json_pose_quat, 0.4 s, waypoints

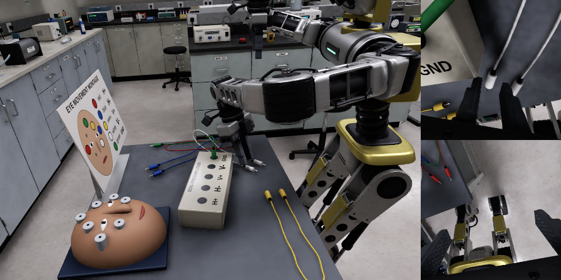R 315 -130 277, 0 0 -100, 0 -100 0, 110. L 365 166 38, -29 19 -94, -56 -83 0, 24. Base. Camera 407 880 487, 7 -88 -48, -100 -5 -5
{"right": {"position": [0.315, -0.130, 0.277], "rotation": [0.001, -1.000, 0.000, 0.000], "gripper": 0.110}, "left": {"position": [0.365, 0.166, 0.038], "rotation": [0.052, -0.941, 0.290, 0.167], "gripper": 0.024}, "base": [0.000, 0.000, 0.000]}

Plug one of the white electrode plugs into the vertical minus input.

{"left": {"position": [0.360, 0.170, 0.014], "rotation": [0.051, -0.941, 0.290, 0.167]}}
